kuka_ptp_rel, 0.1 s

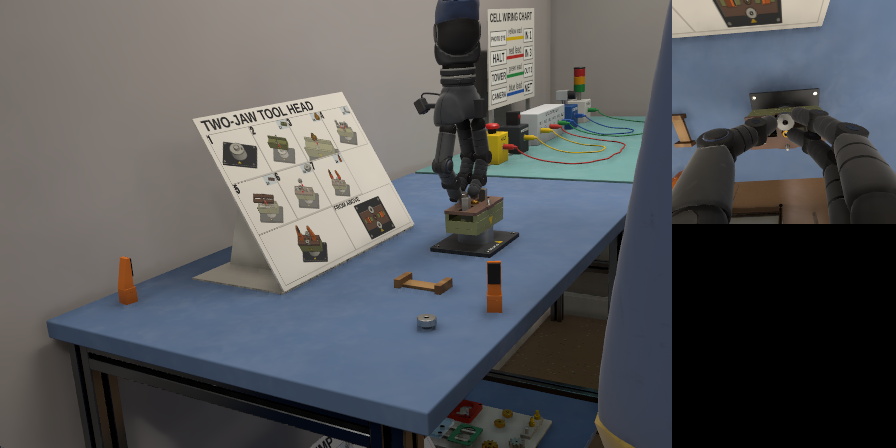R joints 118 37 -123 99 -71 19 -138, 800 -263 963, 0 0 -100, 29 -96 0, 15, tips 0 -20 177, 15 18 178, -15 15 178. Torso joints 631. Camera -172 577 1233, 83 -50 -25, -53 -85 -7

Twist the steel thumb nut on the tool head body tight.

PTP_REL {A1 -0.19, A2 -0.18, A3 0.38, A4 -0.20, A5 -0.69, A6 -0.11, A7 3.38}
GRIP(0.0)
